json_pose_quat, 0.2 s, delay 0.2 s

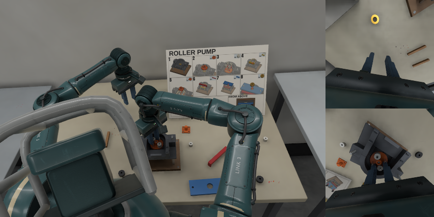R 412 45 95, 0 -1 -100, -87 49 0, 19. L 586 208 111, 0 0 -100, -87 49 0, 32. Base. Camera -113 -195 814, 67 25 -70, 27 -96 -7
{"right": {"position": [0.412, 0.045, 0.095], "rotation": [0.002, 0.506, -0.862, 0.002], "gripper": 0.019}, "left": {"position": [0.586, 0.208, 0.111], "rotation": [0.001, 0.507, -0.862, 0.001], "gripper": 0.032}, "base": [0.000, 0.000, 0.000]}

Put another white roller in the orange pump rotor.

{"right": {"position": [0.416, 0.037, 0.137], "rotation": [0.002, 0.517, -0.856, 0.002]}}
